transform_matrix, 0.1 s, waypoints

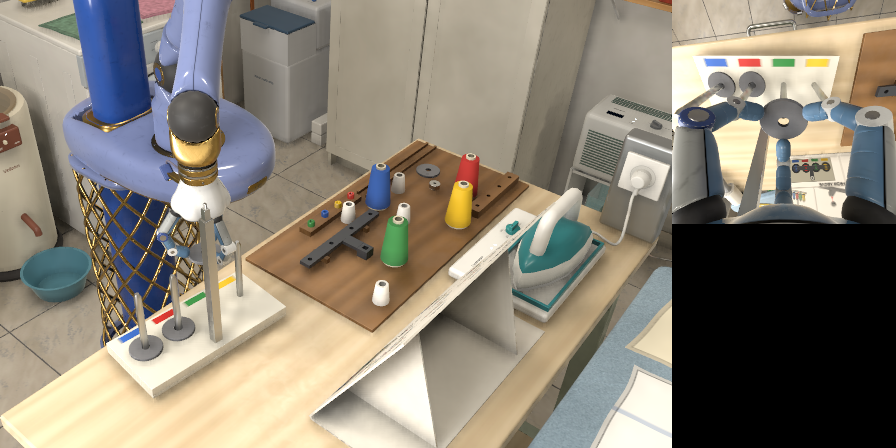R 421 -297 158, 0 0 -100, 61 79 0, 47, tips 0 -32 135, 28 15 133, -27 15 133. Base. Camera 1142 -930 916, -47 65 -59, 79 61 4
matrix: -0.792 0.611 -0.004 0.421 0.611 0.792 0.002 -0.297 0.004 -0.001 -1.000 0.158; gripper: 0.047; thumb: 0.000 -0.032 0.135; index: 0.028 0.015 0.133; middle: -0.027 0.015 0.133
base: 0.000 0.000 0.000

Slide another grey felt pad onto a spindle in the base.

matrix: -0.801 0.599 0.001 0.421 0.599 0.801 -0.002 -0.297 -0.002 -0.001 -1.000 0.143; gripper: 0.032; thumb: 0.000 -0.028 0.134; index: 0.024 0.012 0.132; middle: -0.024 0.013 0.132
base: 0.000 -0.001 0.000
